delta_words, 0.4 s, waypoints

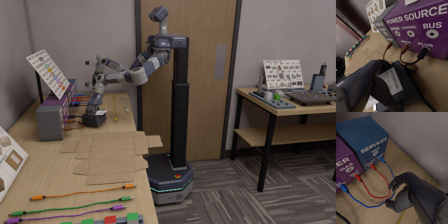R -577 524 1956, -1 92 -40, -47 35 81, 29, tips 15 25 125, 23 68 125, 6 69 126, -10 40 66, -22 39 59. L -484 595 1541, -5 100 2, 25 -1 97, 96, tips 13 15 121, 21 -115 118, 3 -114 122, -13 -115 118, -28 -110 99. Base. Camera 667, 1 35 94, 100 -2 0

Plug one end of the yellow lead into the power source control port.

R left 1 open 1t500500500i500500500m500500500r500500499l500500500 L left 16 up 3 near 14 tipnear 1 ccw 11 tipleft 1t503463503i499520506m502514502r501508503l500503502 B500500500
